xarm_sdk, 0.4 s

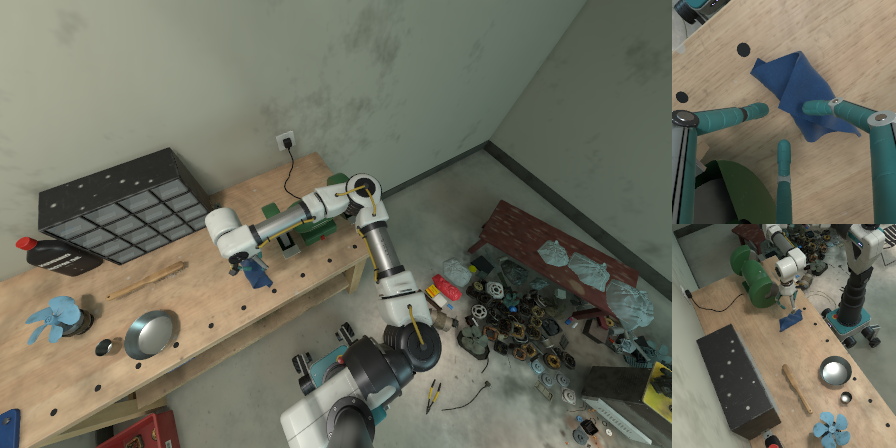R 514 52 963, 0 0 -100, 91 42 0, 43, tips 0 -25 200, 25 15 200, -25 15 200. Camera 119 -39 1786, 42 -25 -87, -52 -85 0
arm.set_servo_cartesian([514.0, 52.5, 962.6, 180.0, 0.1, 114.9])
arm.set_gripper_position(211)
arm.move_thumb(0.0, -25.3, 199.9)
arm.move_index(25.3, 14.9, 199.9)
arm.move_middle(-25.4, 14.9, 199.9)

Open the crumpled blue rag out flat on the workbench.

arm.set_servo_cartesian([513.7, 52.7, 961.4, 179.7, -0.2, 114.9])
arm.set_gripper_position(153)
arm.move_thumb(0.0, -21.3, 199.8)
arm.move_index(19.6, 10.9, 199.3)
arm.move_middle(-19.2, 10.8, 199.8)
